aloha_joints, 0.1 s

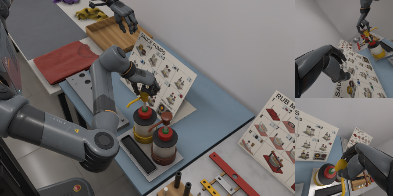R joints 53 43 -68 116 27 -93 94, 549 -52 1158, 0 0 -100, 96 -27 0, 35, tips 16 21 123, 26 72 124, 6 72 125, -14 42 56. L joints 48 84 -56 88 148 -47 -73, 599 313 1201, 18 -33 -93, -46 80 -37, 40, tips 16 -18 124, 26 -75 125, 6 -75 125, -13 -40 67. Torso joints 898. Base. Camera 293 -784 1967, 23 63 -74, 94 -35 0
[0.845, 1.474, -0.970, 1.538, 2.591, -0.828, -1.279, 0.42, 0.016, -0.018, 0.124, 0.026, -0.075, 0.125, 0.006, -0.075, 0.125, -0.013, -0.040, 0.067, 0.917, 0.750, -1.187, 2.030, 0.470, -1.624, 1.648, 0.36, 0.016, 0.021, 0.123, 0.026, 0.072, 0.124, 0.006, 0.072, 0.125, -0.014, 0.042, 0.056, 0.898, 0.000, 0.000, 0.000]

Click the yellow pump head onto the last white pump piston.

[0.845, 1.474, -0.970, 1.538, 2.591, -0.828, -1.280, 0.42, 0.016, -0.018, 0.124, 0.026, -0.075, 0.125, 0.006, -0.075, 0.125, -0.013, -0.040, 0.067, 0.911, 0.746, -1.193, 2.022, 0.460, -1.615, 1.651, 0.20, 0.021, 0.058, 0.110, 0.024, 0.052, 0.118, 0.006, 0.052, 0.118, -0.013, 0.043, 0.056, 0.898, 0.000, 0.000, 0.000]
